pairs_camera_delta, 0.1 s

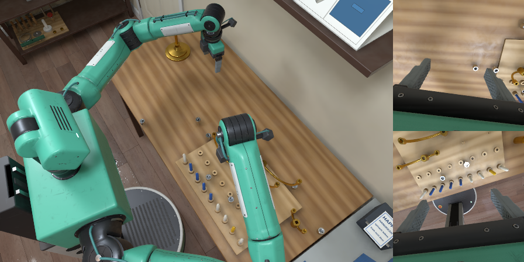R 103 98 864, 3 48 88, 41 80 -45, 110. L 62 -285 1152, 3 48 88, 41 80 -45, 96. Base. Camera 1146, -3 -48 -88

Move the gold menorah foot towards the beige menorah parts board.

R: position x=-1 y=+0 z=+0 rotation rx=+0.0 ry=+0.1 rz=+0.0 | L: position x=-24 y=-36 z=+14 rotation rx=+0.0 ry=+0.0 rz=+0.0 grip=-5 | base forward=+0 left=+0 turn_left=+0.0
